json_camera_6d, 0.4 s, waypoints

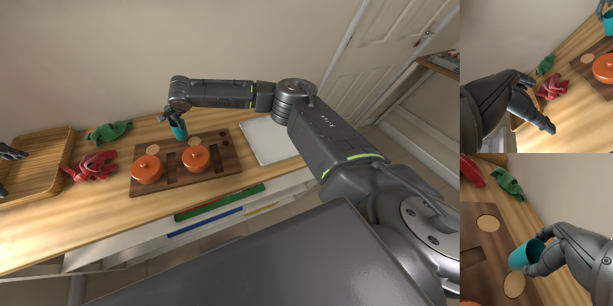R -209 -113 602, 0 58 82, -69 -59 42, 51, tips 13 8 104, 21 71 106, 5 72 105, -9 35 48, -18 35 43. L -477 42 335, 0 57 82, 34 77 -54, 81, tips 13 10 103, 18 -89 104, 3 -90 105, -11 -90 102, -24 -88 86. Base. Head -20 55. Camera 1410, 0 -57 -82
{"right": {"position": [-0.209, -0.113, 0.602], "rotation": [-0.719, 0.569, -0.398, -0.695, -0.586, 0.417], "gripper": 0.051, "thumb": [0.013, 0.008, 0.104], "index": [0.021, 0.071, 0.106], "middle": [0.005, 0.072, 0.105], "ring": [-0.009, 0.035, 0.048], "little": [-0.018, 0.035, 0.043]}, "left": {"position": [-0.477, 0.042, 0.335], "rotation": [0.939, -0.281, 0.197, 0.343, 0.770, -0.537], "gripper": 0.081, "thumb": [0.013, 0.010, 0.103], "index": [0.018, -0.089, 0.104], "middle": [0.003, -0.090, 0.105], "ring": [-0.011, -0.090, 0.102], "little": [-0.024, -0.088, 0.086]}, "base": [0.000, 0.000, 0.000], "head": [-0.350, 0.961]}

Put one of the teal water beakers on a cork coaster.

{"right": {"position": [-0.306, -0.079, 0.587], "rotation": [-0.702, 0.587, -0.402, -0.712, -0.575, 0.403], "gripper": 0.036, "thumb": [0.014, 0.023, 0.103], "index": [0.020, 0.064, 0.106], "middle": [0.005, 0.063, 0.104], "ring": [-0.009, 0.035, 0.047], "little": [-0.018, 0.034, 0.044]}, "left": {"position": [-0.477, 0.042, 0.335], "rotation": [0.939, -0.281, 0.197, 0.343, 0.771, -0.536], "gripper": 0.081, "thumb": [0.013, 0.010, 0.103], "index": [0.018, -0.089, 0.104], "middle": [0.003, -0.090, 0.105], "ring": [-0.011, -0.090, 0.102], "little": [-0.024, -0.088, 0.086]}, "base": [0.000, 0.000, 0.000], "head": [-0.347, 0.961]}
